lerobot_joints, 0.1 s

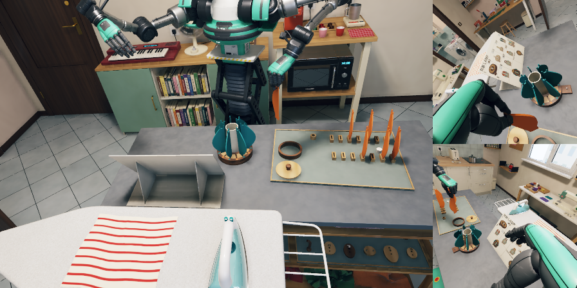R joints 81 26 -21 54 82 -113 -18, 533 -213 1339, -34 26 -90, 59 81 1, 96, tips 15 -12 123, 21 106 124, 4 106 125, -13 107 122, -28 104 102. L joints 47 109 -55 122 118 -43 -32, 364 363 1136, 2 -2 -100, -79 61 -3, 0, tips 15 -39 125, 16 -54 126, 7 -44 67, -10 -41 60, -21 -40 54. Torso joints 407. Base. Camera 1414 710 1764, -65 -42 -63, -45 88 -13
{"right_j1.pos": 81.3, "right_j2.pos": 26.2, "right_j3.pos": -21.1, "right_j4.pos": 54.0, "right_j5.pos": 82.1, "right_j6.pos": -113.1, "right_j7.pos": -18.2, "right_grip.pos": 100, "right_thumb_x.pos": 15.0, "right_thumb_y.pos": -12.0, "right_thumb_z.pos": 123.1, "right_index_x.pos": 21.1, "right_index_y.pos": 105.7, "right_index_z.pos": 124.2, "right_middle_x.pos": 4.0, "right_middle_y.pos": 106.2, "right_middle_z.pos": 125.3, "right_ring_x.pos": -12.5, "right_ring_y.pos": 106.7, "right_ring_z.pos": 121.6, "right_little_x.pos": -28.1, "right_little_y.pos": 104.4, "right_little_z.pos": 102.2, "left_j1.pos": 47.2, "left_j2.pos": 109.1, "left_j3.pos": -54.9, "left_j4.pos": 122.1, "left_j5.pos": 117.6, "left_j6.pos": -43.1, "left_j7.pos": -31.8, "left_grip.pos": 0, "left_thumb_x.pos": 15.0, "left_thumb_y.pos": -39.1, "left_thumb_z.pos": 124.6, "left_index_x.pos": 16.2, "left_index_y.pos": -53.9, "left_index_z.pos": 126.0, "left_middle_x.pos": 6.5, "left_middle_y.pos": -43.6, "left_middle_z.pos": 66.7, "left_ring_x.pos": -9.6, "left_ring_y.pos": -40.9, "left_ring_z.pos": 59.8, "left_little_x.pos": -21.3, "left_little_y.pos": -40.4, "left_little_z.pos": 53.7, "t1.pos": 407.0, "forward.pos": 0.0, "left.pos": 0.0, "turn_left.pos": 0.0}

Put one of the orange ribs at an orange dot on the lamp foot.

{"right_j1.pos": 81.3, "right_j2.pos": 26.2, "right_j3.pos": -21.1, "right_j4.pos": 54.0, "right_j5.pos": 82.1, "right_j6.pos": -113.1, "right_j7.pos": -18.3, "right_grip.pos": 100, "right_thumb_x.pos": 14.9, "right_thumb_y.pos": -11.9, "right_thumb_z.pos": 123.1, "right_index_x.pos": 21.1, "right_index_y.pos": 105.6, "right_index_z.pos": 124.2, "right_middle_x.pos": 3.9, "right_middle_y.pos": 106.2, "right_middle_z.pos": 125.3, "right_ring_x.pos": -12.6, "right_ring_y.pos": 106.7, "right_ring_z.pos": 121.6, "right_little_x.pos": -28.1, "right_little_y.pos": 104.3, "right_little_z.pos": 102.2, "left_j1.pos": 48.6, "left_j2.pos": 99.8, "left_j3.pos": -52.4, "left_j4.pos": 119.4, "left_j5.pos": 120.2, "left_j6.pos": -52.5, "left_j7.pos": -43.5, "left_grip.pos": 0, "left_thumb_x.pos": 15.9, "left_thumb_y.pos": -45.3, "left_thumb_z.pos": 122.7, "left_index_x.pos": 17.3, "left_index_y.pos": -47.1, "left_index_z.pos": 123.9, "left_middle_x.pos": 6.5, "left_middle_y.pos": -43.6, "left_middle_z.pos": 66.6, "left_ring_x.pos": -9.7, "left_ring_y.pos": -41.1, "left_ring_z.pos": 59.7, "left_little_x.pos": -20.9, "left_little_y.pos": -40.4, "left_little_z.pos": 53.6, "t1.pos": 407.0, "forward.pos": 0.0, "left.pos": -0.1, "turn_left.pos": 0.0}
